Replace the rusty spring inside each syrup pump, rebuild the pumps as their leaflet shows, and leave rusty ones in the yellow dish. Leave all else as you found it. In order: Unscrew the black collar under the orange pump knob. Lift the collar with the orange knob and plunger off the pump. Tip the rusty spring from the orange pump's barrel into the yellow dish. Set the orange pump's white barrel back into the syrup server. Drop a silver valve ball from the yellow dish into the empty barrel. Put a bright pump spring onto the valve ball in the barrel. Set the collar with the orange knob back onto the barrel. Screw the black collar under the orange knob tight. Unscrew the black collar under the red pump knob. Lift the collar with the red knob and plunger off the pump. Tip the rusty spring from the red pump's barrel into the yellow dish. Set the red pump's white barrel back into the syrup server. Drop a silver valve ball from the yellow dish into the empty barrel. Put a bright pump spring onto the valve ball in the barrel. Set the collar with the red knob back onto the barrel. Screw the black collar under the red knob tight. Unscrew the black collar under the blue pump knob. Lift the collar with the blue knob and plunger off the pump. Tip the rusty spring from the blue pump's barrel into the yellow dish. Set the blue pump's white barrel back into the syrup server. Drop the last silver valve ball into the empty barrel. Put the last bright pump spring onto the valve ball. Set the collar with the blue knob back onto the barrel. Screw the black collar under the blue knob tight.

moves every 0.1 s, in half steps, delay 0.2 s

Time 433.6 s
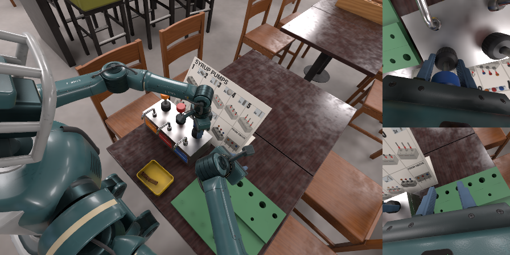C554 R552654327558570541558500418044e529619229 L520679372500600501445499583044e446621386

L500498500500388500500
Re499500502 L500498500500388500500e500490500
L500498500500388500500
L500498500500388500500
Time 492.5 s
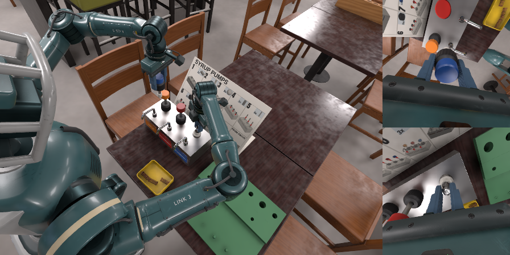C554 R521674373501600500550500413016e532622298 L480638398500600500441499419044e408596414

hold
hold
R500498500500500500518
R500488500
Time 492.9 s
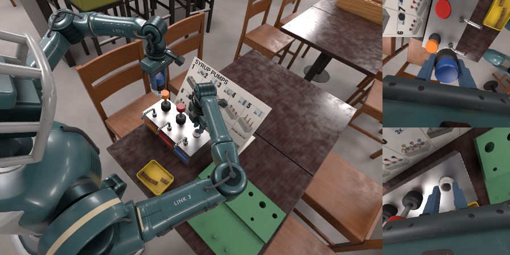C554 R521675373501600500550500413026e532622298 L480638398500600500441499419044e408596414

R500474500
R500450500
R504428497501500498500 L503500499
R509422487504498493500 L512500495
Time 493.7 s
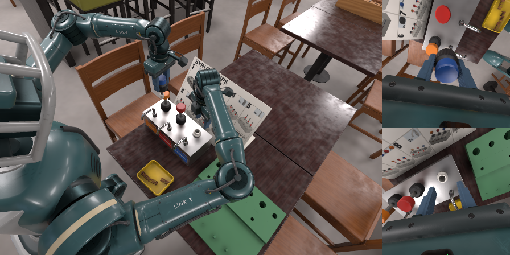C554 R525655367510599506551500414044e534613291 L486638395499600499441499419044e413596411

R562502408521496463500 L594500438
R563502406522496462500 L600504434
R559498409523494463500 L600514436
R554496415523494464500 L582536445
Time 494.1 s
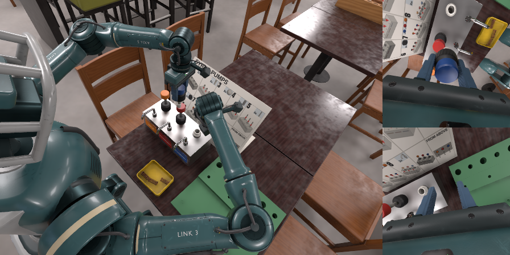C554 R540654346538589524554500416044e538614264 L508639380499600499441499419044e433596397

R548496423521496468500 L560558456
R541498438517498475500 L535570475
R532500451513498479500 L518570491
R522500466509498487500 L509556500
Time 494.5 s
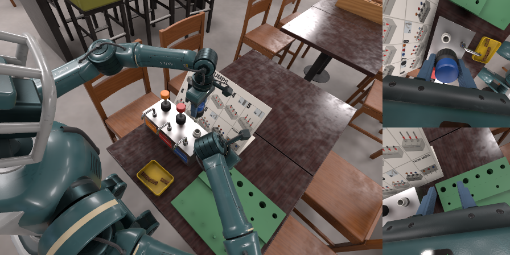C554 R550653331555575538557500418044e533618238 L519651373499600500441499419044e445602383

R512500481505498491500 L504534500
R506500492502500496500 L502514501
hold
hold
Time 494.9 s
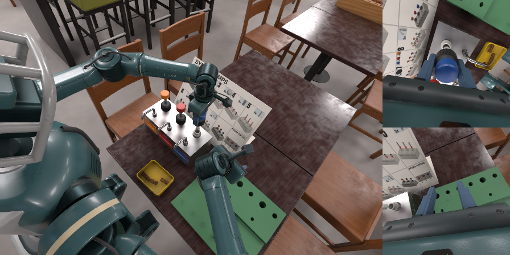C554 R552653327558570541558500418044e530620230 L520658372500600500441499419044e446607384

hold
L500508500
L500514500
L500520500
L502520501
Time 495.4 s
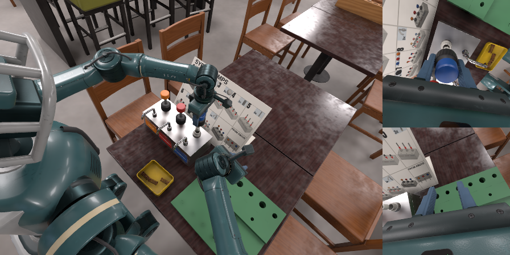C554 R552653327558570541557500418044e530620230 L520660373500600500441499419044e446607384

L502524501
L503526499
L500524500
L500518500
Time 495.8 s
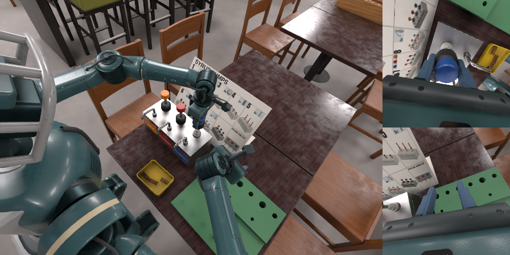C554 R552653327558570541557500418044e530620230 L521665373499600499441499419044e446610384

hold
hold
L500500500
hold
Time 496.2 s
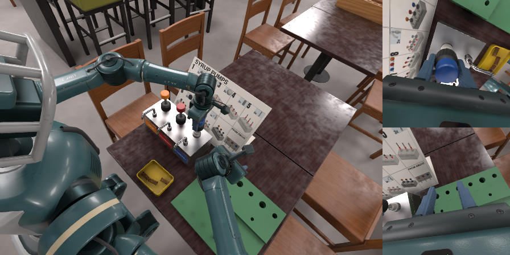C554 R552653327558570541557500418044e530620230 L521667373500600500441499419044e446611385

L500502500
L498510499
L499522497
L498534499
L498542499
L498540499
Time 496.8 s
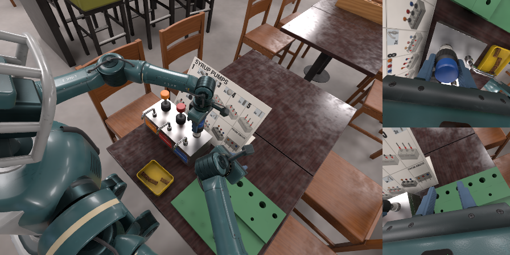C554 R552653327558570541557500418044e530620230 L520672372500600500441499419044e446613385

L498532499
L499522502
L499518502
hold
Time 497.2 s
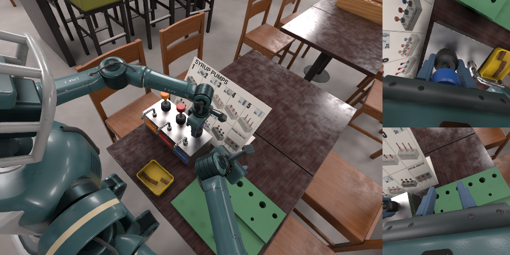C554 R552653327558570541557500418044e530620230 L520678372500600500441500419044e446617386

hold
hold
hold
L500508500499518502500
L501504498499538502500
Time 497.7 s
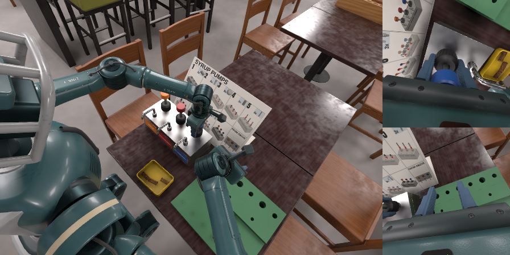C554 R552653327558570541557500418044e530620230 L520678372500600500440500420044e446617386

L501502498499548502500
L501500498500548500500
L499498502500548500500
L498500504500548500500
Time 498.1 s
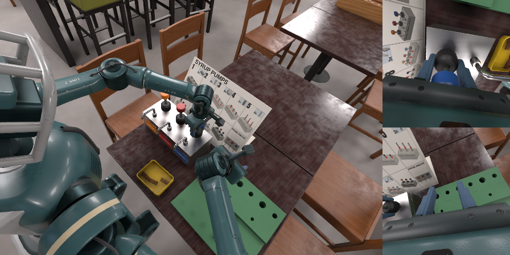C554 R552653327558570541557500418044e530620230 L520678372500600499419499441044e446617385

L499500502500546500500
L498500499500546500500
L496500498502546501500
L498500499500546500500
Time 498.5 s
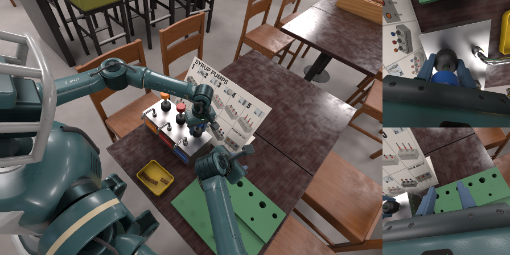C554 R552653327558570541557500418044e530620230 L520678372499600500403499477044e446618386

L499500497500548500500
L501500498500546500500
L501504498500546500500
L500508500500544500500
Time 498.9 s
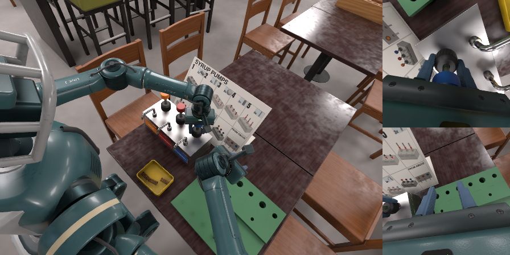C554 R552653327558570541557500418044e530620230 L520679372499600500401499511044e446618386

L498508499500528500500
L498504499500510500500
hold
hold
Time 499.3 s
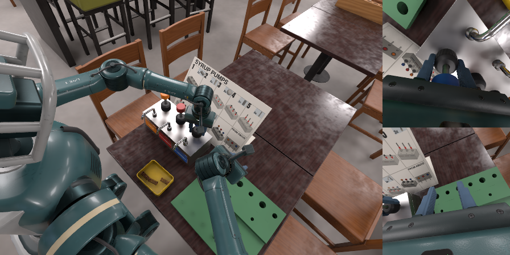C554 R552653327558570541557500418044e530620230 L520679372500600500404500528044e446618385

L498502499500540500500
L498502499500582500500
L498502499500604500500
L498502499500610500500
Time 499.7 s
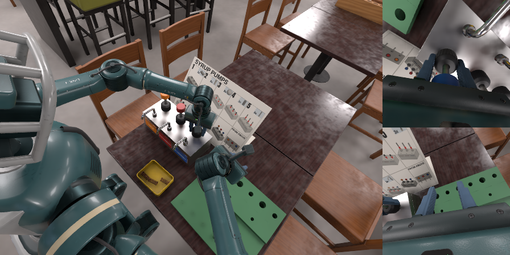C554 R552653327558570541557500418044e530620230 L520679372500600501422499562044e446619386

L498500499500612500500
L498500499500614500500
L501500498500612500500
L501500498500612500500
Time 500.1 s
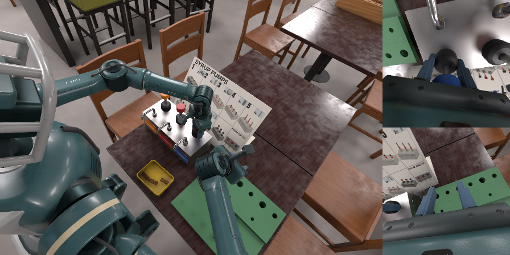C554 R552653327558570541557500418044e530620230 L520679371500600501492499600044e446619386

L499502497500612500500
L499502497500614500500
L499502497500614500500
L499502497500612500500
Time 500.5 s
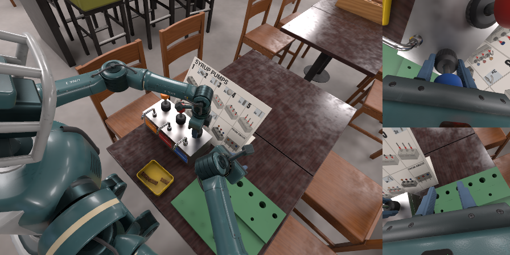C554 R552653327558570541557500418044e530620230 L520679372501600500560499580044e446620386

L499502497500612500500
L499502497500614500500
L499502497500614500500
L501502498500612500500
